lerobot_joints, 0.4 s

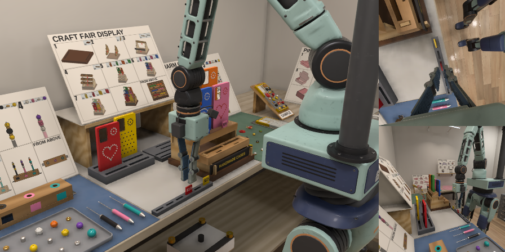R joints -31 36 -9 132 22 13 91, 351 132 71, 0 -1 -100, -100 -3 0, 14. Torso joints 440. Base. Camera -320 854 575, 64 -69 -34, -73 -68 0
{"j1.pos": -31.0, "j2.pos": 36.0, "j3.pos": -9.1, "j4.pos": 131.9, "j5.pos": 21.8, "j6.pos": 13.3, "j7.pos": 90.8, "grip.pos": 10, "t1.pos": 440.0, "forward.pos": 0.0, "left.pos": 0.0, "turn_left.pos": 0.0}

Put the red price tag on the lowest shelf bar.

{"j1.pos": -29.6, "j2.pos": 37.0, "j3.pos": -7.8, "j4.pos": 131.8, "j5.pos": 22.3, "j6.pos": 12.0, "j7.pos": 90.0, "grip.pos": 10, "t1.pos": 440.0, "forward.pos": 0.0, "left.pos": -0.2, "turn_left.pos": 0.0}
